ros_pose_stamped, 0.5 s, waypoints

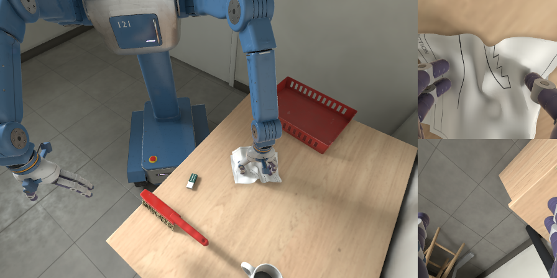R 670 -225 199, 2 0 -100, 0 100 0, 126, tips 0 -75 146, 12 74 147, -12 74 147. L 586 368 34, 1 2 -100, -9 -100 -2, 83, tips 0 51 146, 12 -49 147, -12 -49 147. Camera 997 153 799, -60 6 -80, 13 99 -2
right_pose: {position: {x: 0.6704, y: -0.2250, z: 0.1985}, orientation: {x: 0.000, y: 1.000, z: 0.001, w: 0.012}}
right_gripper: {position: 0.1261}
right_thumb: {thumb_x: 0.0000, thumb_y: -0.0749, thumb_z: 0.1456}
right_index: {index_x: 0.0115, index_y: 0.0736, index_z: 0.1467}
right_middle: {middle_x: -0.0115, middle_y: 0.0736, middle_z: 0.1467}
left_pose: {position: {x: 0.5858, y: 0.3685, z: 0.0336}, orientation: {x: -0.999, y: 0.044, z: -0.007, w: 0.009}}
left_gripper: {position: 0.0828}
left_thumb: {thumb_x: 0.0000, thumb_y: 0.0508, thumb_z: 0.1458}
left_index: {index_x: 0.0115, index_y: -0.0491, index_z: 0.1469}
left_middle: {middle_x: -0.0115, middle_y: -0.0491, middle_z: 0.1470}

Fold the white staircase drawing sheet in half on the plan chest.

right_pose: {position: {x: 0.6706, y: -0.2249, z: 0.1984}, orientation: {x: 0.000, y: 1.000, z: 0.000, w: 0.012}}
left_pose: {position: {x: 0.5860, y: 0.3686, z: 0.0176}, orientation: {x: -0.999, y: 0.044, z: -0.008, w: 0.009}}
left_gripper: {position: 0.0844}
left_thumb: {thumb_x: 0.0000, thumb_y: 0.0514, thumb_z: 0.1459}
left_index: {index_x: 0.0115, index_y: -0.0502, index_z: 0.1468}
left_middle: {middle_x: -0.0115, middle_y: -0.0503, middle_z: 0.1471}
